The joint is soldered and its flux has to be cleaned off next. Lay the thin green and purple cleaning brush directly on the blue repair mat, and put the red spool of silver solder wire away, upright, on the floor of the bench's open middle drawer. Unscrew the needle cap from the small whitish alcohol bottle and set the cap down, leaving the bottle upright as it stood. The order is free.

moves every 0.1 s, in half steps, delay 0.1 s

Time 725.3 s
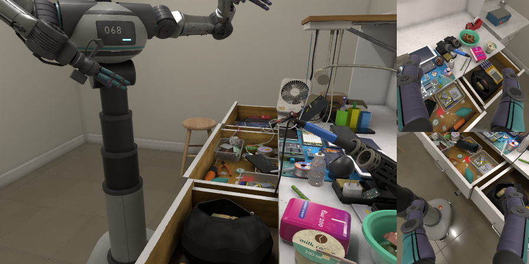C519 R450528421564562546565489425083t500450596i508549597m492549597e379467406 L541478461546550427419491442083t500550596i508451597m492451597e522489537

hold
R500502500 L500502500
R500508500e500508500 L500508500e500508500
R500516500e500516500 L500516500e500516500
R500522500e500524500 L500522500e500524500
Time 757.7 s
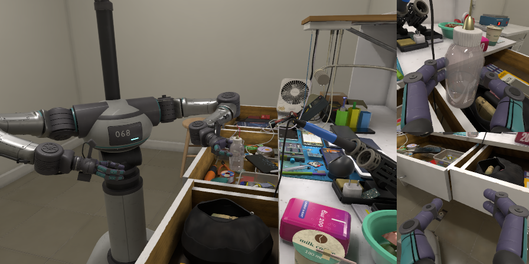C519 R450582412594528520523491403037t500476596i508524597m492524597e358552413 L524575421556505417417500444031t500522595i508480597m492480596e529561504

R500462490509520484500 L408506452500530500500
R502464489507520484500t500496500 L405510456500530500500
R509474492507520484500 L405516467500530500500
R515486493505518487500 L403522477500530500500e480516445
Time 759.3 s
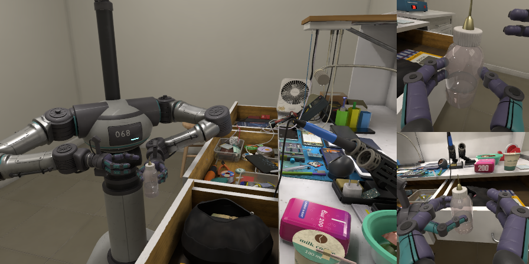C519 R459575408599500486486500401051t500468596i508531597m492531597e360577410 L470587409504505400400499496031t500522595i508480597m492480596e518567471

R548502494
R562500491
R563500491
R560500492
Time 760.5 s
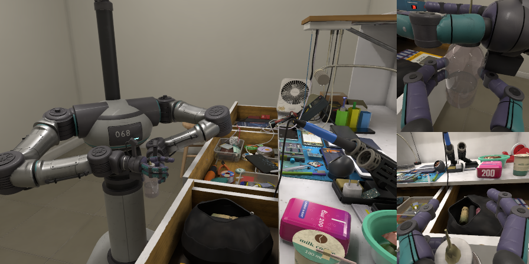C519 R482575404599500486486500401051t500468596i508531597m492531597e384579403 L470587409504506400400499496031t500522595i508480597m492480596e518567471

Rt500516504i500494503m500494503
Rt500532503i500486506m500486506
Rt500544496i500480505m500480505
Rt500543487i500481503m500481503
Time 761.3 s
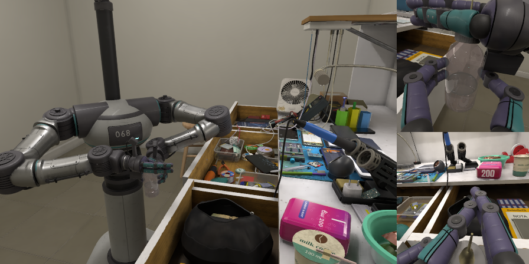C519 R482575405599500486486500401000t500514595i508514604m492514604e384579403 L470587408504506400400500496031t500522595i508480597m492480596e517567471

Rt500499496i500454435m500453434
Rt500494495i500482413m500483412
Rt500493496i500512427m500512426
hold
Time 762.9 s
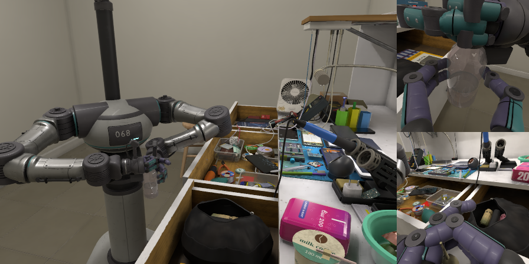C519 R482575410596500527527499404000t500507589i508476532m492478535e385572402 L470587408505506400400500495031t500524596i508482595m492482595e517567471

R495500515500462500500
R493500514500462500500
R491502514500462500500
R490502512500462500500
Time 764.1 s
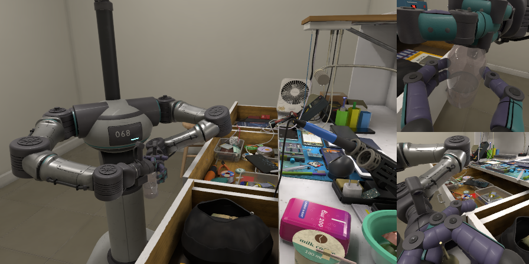C519 R479575417562500578578499438000t500507589i508475531m492478535e400568402 L470587408504506400400500496031t500524596i508482595m492482595e517567471

Rt500496502i500514486m500513481
Rt500484508i500499504m500498497
Rt500463512i500500536m500495528
Rt500453508i500526563m500519556
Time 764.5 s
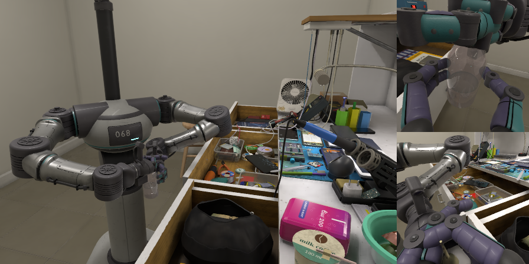C519 R479575417562501579579499438000t500501593i508473533m492475538e400568402 L470587408504506400400500496031t500524596i508482595m492481596e517567471

Rt500454500i500570564m500563559
Ri500581544m500575544
Ri500580536m500574538
hold
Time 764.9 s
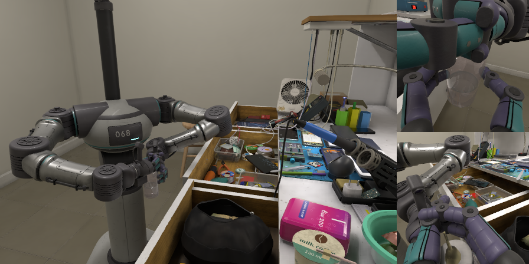C519 R478575416562501578578499438000t500482602i508472573m492472573e400568402 L470587409504506400400500496031t500523596i508482596m492481596e518567471

Rt500460491i500571522m500572523
Rt500448488i500572516m500569519
Rt500467499i500540518m500544520
Rt500489498i500522512m500523514
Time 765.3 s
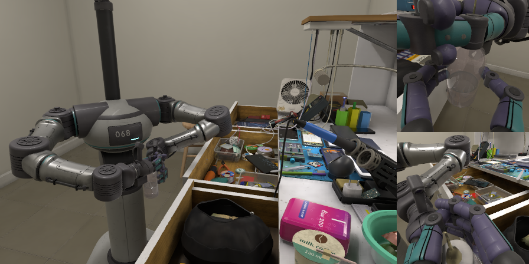C519 R478575416562501578578499438000t500494600i508480585m492480583e400568402 L470587408504506400400499496031t500523596i508481596m492481596e518567471

Rt500485497i500526512m500525513
Rt500482496i500529512m500527513
Rt500478498i500532513m500530513
Rt500474500i500530510m500531511
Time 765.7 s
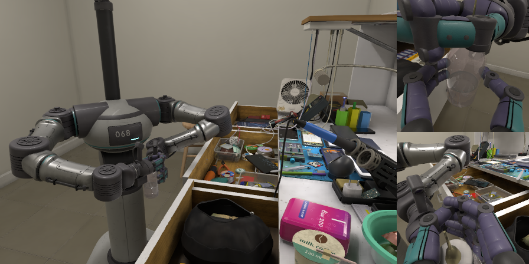C519 R478575416562501578578499438000t500496591i508492590m492490589e400568402 L470587408504506400400499496031t500523596i508481596m492481596e518567471

Rt500478500i500523504m500526505
Rt500492502i500515501m500518502 Lt500463477i500528487m500529487
Rt500500503
Rt500504503
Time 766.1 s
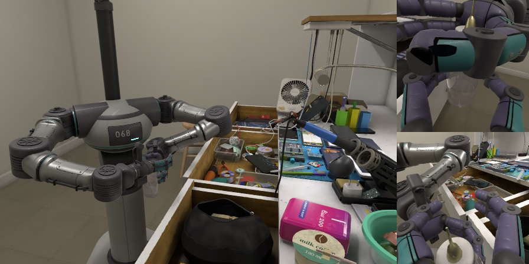C519 R478576416562500578578499438036t500472593i508520597m492520597e400569402 L470587409504505400400499496031t500523595i508481596m492481596e518567471

R500490500m500502500
R497466496498502502500t500502501
R493448493495508507500
R485458489486522521500
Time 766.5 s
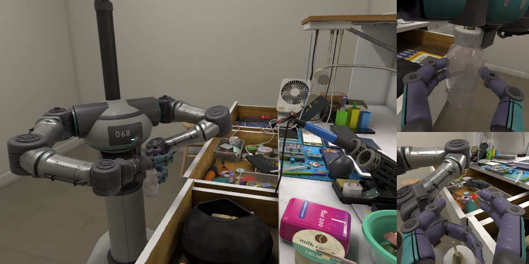C519 R478571416563502578578500437036t500476596i508523597m492523597e399567402 L470587408504505400400499496031t500522595i508480596m492480596e518567471

R481474486478534533500
R478480484475538538500
R480484482473538538500
R480486484474540540500
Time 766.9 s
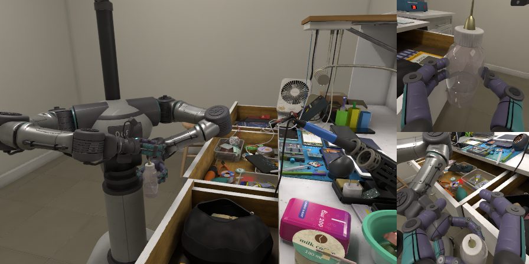C519 R474565412576530558559505419036t500476596i508523597m492523597e389552403 L470587408504505400400499496031t500522595i508480596m492480596e518567471

R483486485476540540500
R485486489480542541500
R488490490488544539500e505420552
R493492493496546538500e518430556
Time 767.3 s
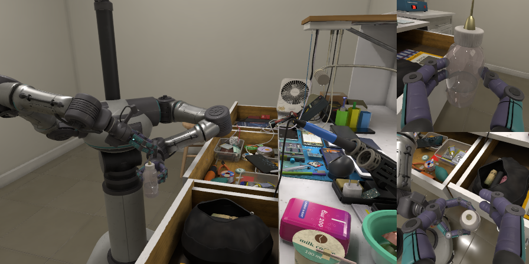C519 R471563409575561526530504405036t500476596i508523597m492523597e385533412 L470587408504505400400499496031t500522595i508480596m492480596e518567471

R498496498501550536500
R500498502505550536500
R501498504507550535500 Li500530486m500530485
R501498504509552533500
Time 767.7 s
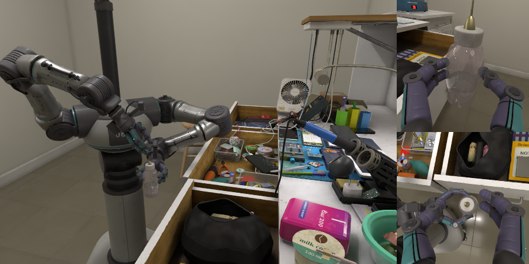C519 R470563408560580502491509401036t500476596i508523597m492523597e391519425 L470587409504505400400499496031t500522595i508480596m492480596e518567471

R502500502509552533500
R502500502509550535500
R502500502509550533500
R502502502510552531500
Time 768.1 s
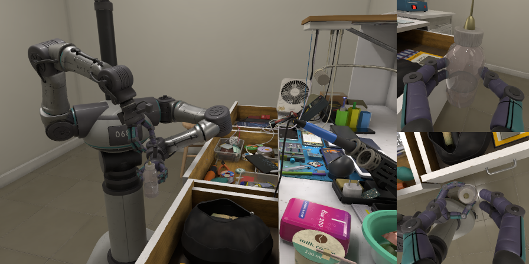C519 R470563408536593488452508413036t500476596i508523597m492523597e404513438 L470587409504506400400499496031t500522595i508480596m492480596e518567471

R502504502512554526500
R502506502512556520500e544518505
R502508500513556516500e531520490
R502510500515558511500e521518481
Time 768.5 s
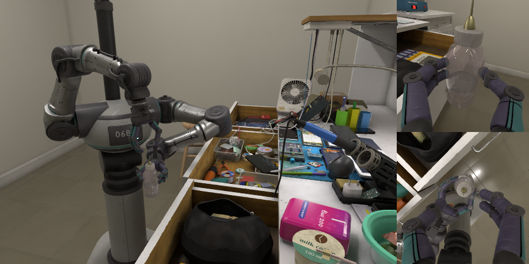C519 R470564408513598487420503441036t500476596i508523597m492523597e416516443 L470587409504506400400499496031t500522595i508480596m492480596e518567471

R502512500514558507500e517516484
R500512500513554503500
R500510500513550503500
R500510500511544504500
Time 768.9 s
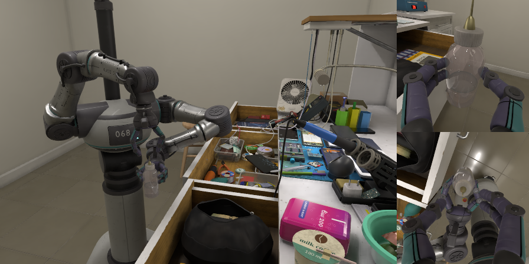C519 R470567408504600495401503484036t500476596i508523597m492523597e421520440 L470587409504506400400499496031t500522595i508480596m492480596e518567471

R500508498509538504500
R500506500507530503500
R500504500504522501500
hold
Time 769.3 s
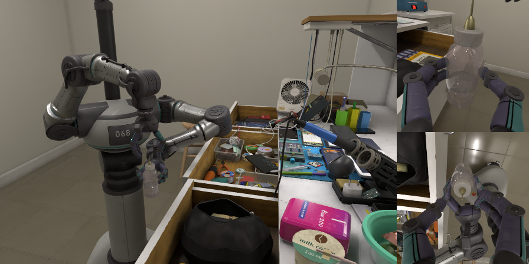C519 R470569408501600499400501506036t500476596i508523597m492523597e423522439 L470587409504506400400499496031t500522595i508480596m492480596e518567471

R500500500502502500500
hold
R500500500500500500500
R500504500
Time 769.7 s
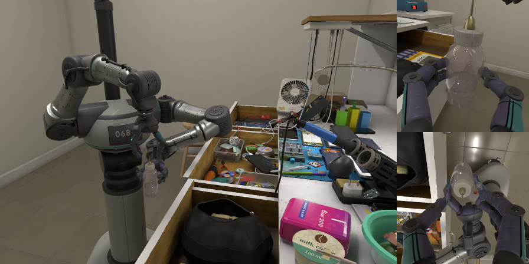C519 R470569408501600501400501509036t500476596i508523597m492523597e424522439 L470587409504506400400499496031t500522595i508480596m492480596e518567471

R500520500
R498534498498500502500
R498534498
R500526500
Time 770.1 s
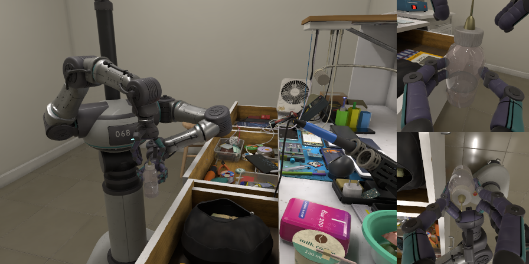C519 R470574407500600500400500509036t500476596i508523597m492523597e424522439 L470587409504506400400499496031t500522595i508480596m492480596e518567471

R500514500
hold
hold
Rt500501500i500499500m500499500
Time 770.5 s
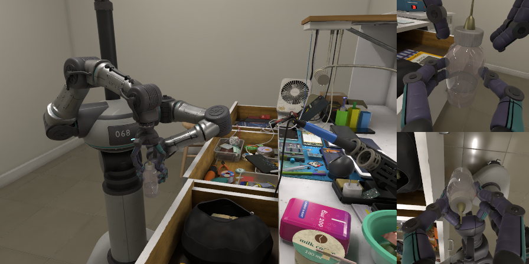C519 R470577407500600500400500509036t500476596i508523597m492523597e425523439 L470587409504506400400499496031t500522595i508480596m492480596e518567471

Rt500504500i500496500m500495500
Rt500508500i500492500m500492500
Rt500510500i500490500m500490500
Ri500494500m500496500
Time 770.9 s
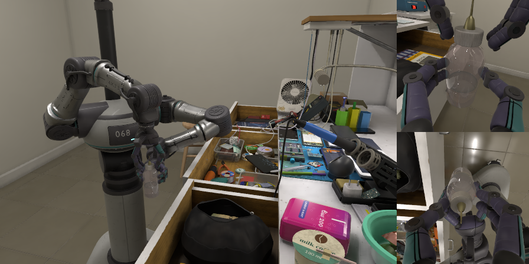C519 R470577407500600500400500509026t500481596i508518597m492518597e425523439 L470587409504506400400499496031t500522595i508480596m492480596e518567471

Rt500504499i500498499m500497499
Rt500508496i500496498m500495497
Rt500513494i500493497m500491496
Rm500492497
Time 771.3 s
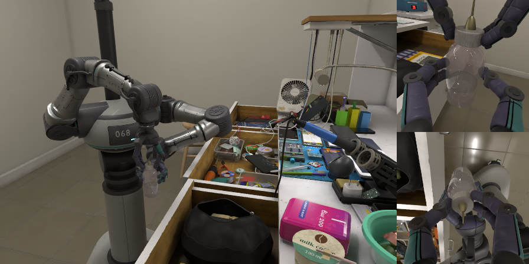C519 R470577407500600500400500509018t500484596i508513596m492514596e425523439 L470587409504505400400499496031t500522595i508481596m492480596e518567471

Rt500514495i500492498m500490497
Rt500513495
hold
hold
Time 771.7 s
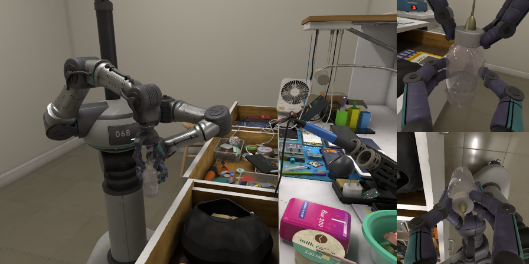C519 R470577407500600500400500509017t500485595i508512596m492513596e425523439 L470587409504505400400500496031t500522595i508481596m492480596e518567471

R500498500500480500500
R500498500500458500500
R500498500500438500500
R498498500500422500500
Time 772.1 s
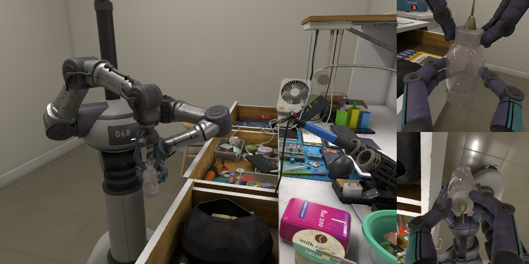C519 R470577407500600500402500480016t500485595i508512596m492513596e424523437 L470587409504505400400500496031t500522595i508481596m492480596e518567471

R498498500500406500500
R498498500500398500500e482504473
R498498500500394498500
R498498500500394498500
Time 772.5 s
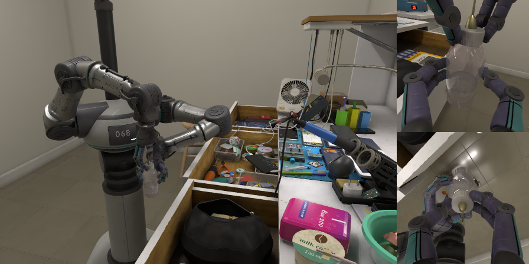C519 R470576407500600500434500425016t500485595i508512596m492513596e422524433 L470587409504506400400500496031t500522595i508481596m492480596e518567471

R500498500500394500500
R500500500500392500500
R498498500500392500500
R498498500500394500500i500492496m500492497
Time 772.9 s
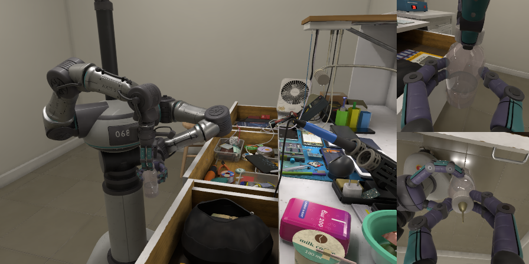C519 R470576407500600500509500400016t500485595i508512596m492513596e419525429 L470587409504506400400500496031t500522595i508481596m492480596e518567471

R500498500500394500500e489516476
R498498500500394500500
R498498500500394500500
R498498500500392500500
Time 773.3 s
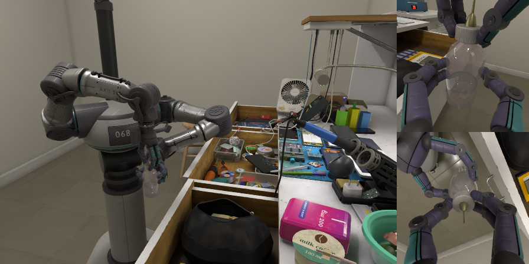C519 R470576407500600500578500437016t500486595i508513596m492514596e417528424 L470587408504506400400500496031t500522595i508481596m492480596e518567471

R500500500500392500500
R500500500500394500500
R500498500500394500500e494516483
R498498500500392500500
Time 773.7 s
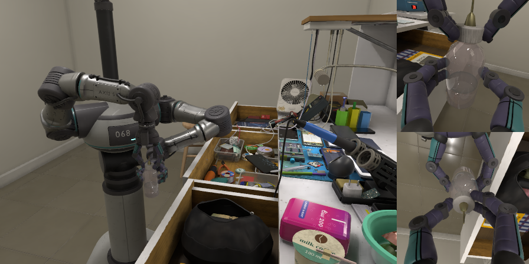C519 R470576407500600500599500513016t500486595i508513596m492514596e416530421 L470587408504506400400499496031t500522595i508481596m492480596e518567471

R498498500500392500500
R500498500500394500500t500511496i500490497m500489497
R500500500500394500500
R500500500500396500500e500518488
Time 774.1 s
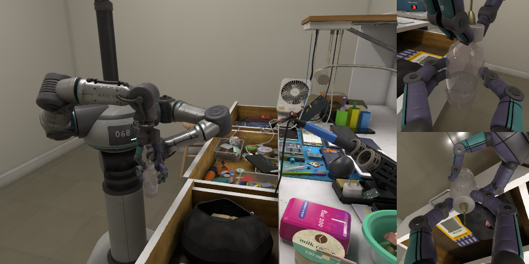C519 R470576407500600500559500581016t500486595i508513596m492514596e415533418 L470587408504506400400499496031t500522595i508481596m492480596e518567471

R500498500500406500500
R498498500500420500500
R498500502500440500500
R500500500500458500500
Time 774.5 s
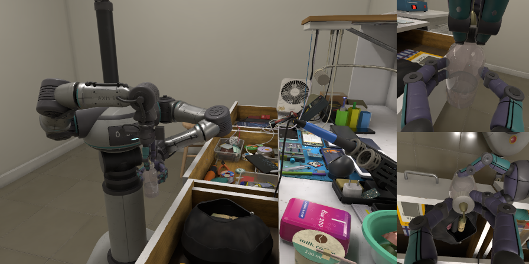C519 R470576407500600500497500600016t500485596i508512596m492513597e415536416 L470587409504506400400499496031t500522595i508481596m492480596e518567471

R500500500500478500500
R500498502
R500488500
R500478500500504500500
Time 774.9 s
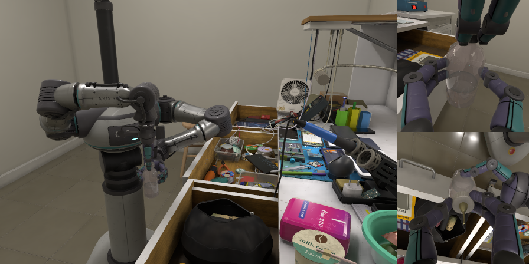C519 R470576407499600500483500599016t500485596i508512596m492513597e415537416 L470587408504506400400499496031t500522595i508481596m492480596e518567471

R498472500500510500500
R498468500500514500500
R500466500500516500500
R500470502500516498500
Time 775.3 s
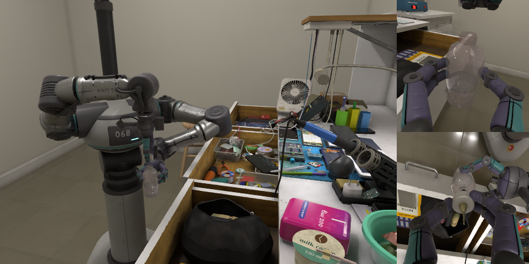C519 R470569407500600500491500600016t500485596i508512596m492513597e416535418 L470587408504506400400499496031t500522595i508481596m492480596e518567471

R500482502500510500500
R500494500500504500500
hold
hold
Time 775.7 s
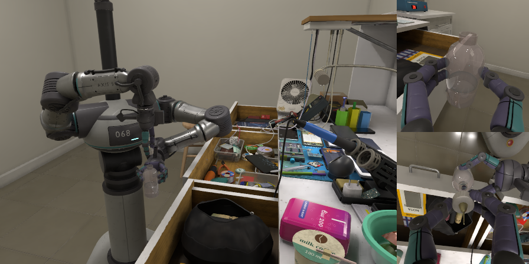C519 R470566407500600500497500600016t500485596i508512596m492513597e416533419 L470587409504506400400499496031t500522595i508481596m492480596e518567471

L525490501500494500500
L553480499500486500500
L573470499500480500500
L586466501500476500500
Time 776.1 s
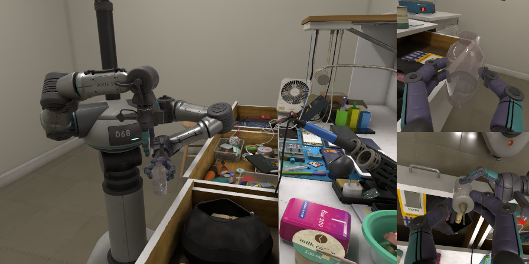C519 R470566407500600500497500600016t500485596i508512596m492513597e416533419 L478584408511506401401499489031t500522595i508481596m492480596e520565474

L591466506500472500500
L594468509500472500500e523488552
L593474517500472500500
L594480528500472498500
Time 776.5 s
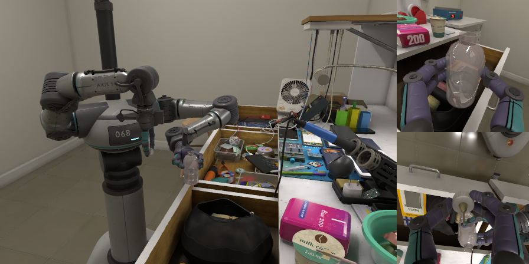C519 R470566407500600500497500600016t500485596i508512596m492513597e416533419 L499577410530506405405499469031t500522595i508481596m492480596e525561485

L591486536498472498500
L589492543500472500500
L585494548500472500500
L586496552500472500500
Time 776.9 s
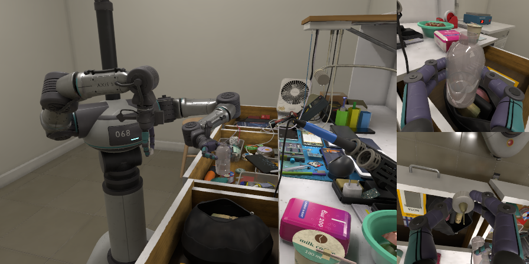C519 R470566407500600500497500600016t500485596i508512596m492513597e416533419 L519574418550505413413500450031t500522595i508481596m492480596e529560498

L586496552500472500500
L587498547500472500500
L591498534500472500500
L595498517500474500500
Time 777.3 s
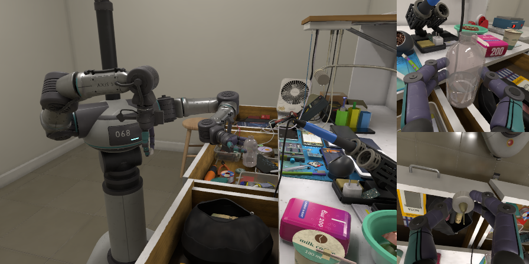C519 R470566407500600500497500600016t500485596i508512596m492513597e416533419 L539574429567505426426500433031t500522595i508481596m492480596e529561511

L595502495500478500500
L593504477500480500500
L588504463500484500500e501502447
L580504455500486500500e498502441
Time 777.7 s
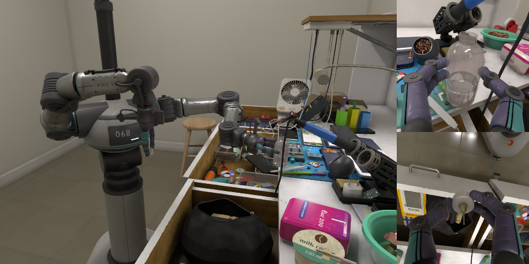C519 R470566407500600500497500600016t500485596i508512596m492513597e416533419 L560574426578505438438500422031t500522595i508481596m492480596e529561509

L571504457500488500500e495504438
L561504461500490500500
L549512469500492500500
L534520477
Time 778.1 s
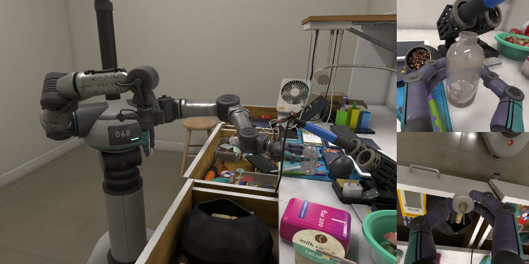C519 R470566407500600500497500600016t500485596i508512596m492513597e416533419 L575576418583505445445500417031t500522595i508481596m492480596e528562496

L518528488500498500500
L505530497
L500518500
hold
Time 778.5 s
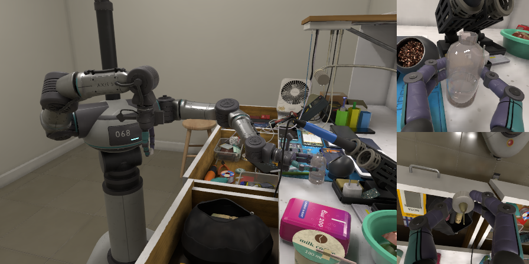C519 R470566407500600500497500600016t500485596i508512596m492513597e416533419 L579582415584505446446500416031t500522595i508481596m492480596e527565490

hold
hold
hold
hold
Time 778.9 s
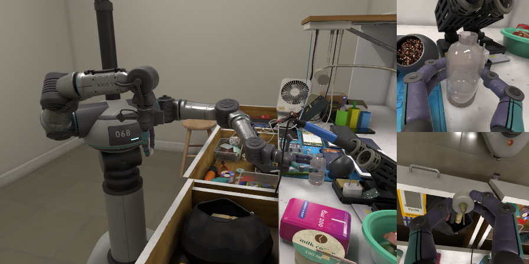C519 R470566407500600500497500600016t500485596i508512596m492513597e416533419 L579582415584505446446500416031t500522595i508481596m492480596e527565490

hold
L500498500
hold
hold
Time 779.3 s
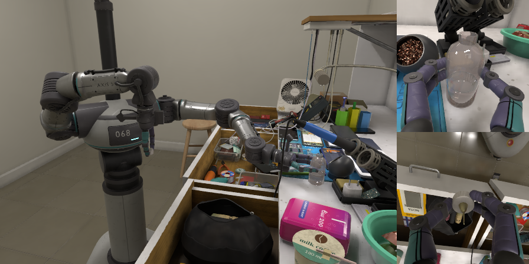C519 R470566407500600500497500600016t500485596i508512596m492513597e416533419 L579582415584505446446500416031t500522595i508481596m492480596e527565490

hold
L500502500
L500506500
L498508500
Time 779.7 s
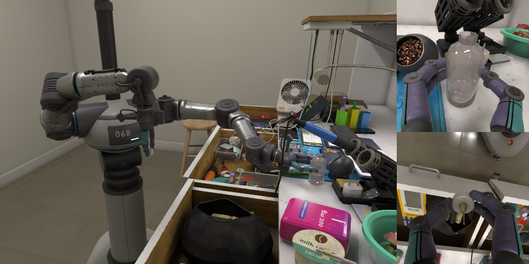C519 R470566407500600500497500600016t500485596i508512596m492513597e416533419 L579582415584505446446500416031t500522595i508481596m492480596e527565490

L498508502
hold
L500502500
R500498500
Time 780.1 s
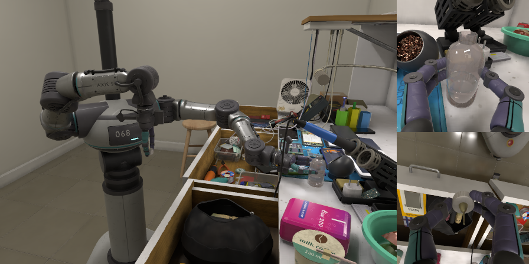C519 R470566407500600500497500600016t500485596i508512596m492513597e416533419 L579583415584505446446499416031t500522595i508480596m492480596e527566490

hold
R500500500 L500500500
hold
hold
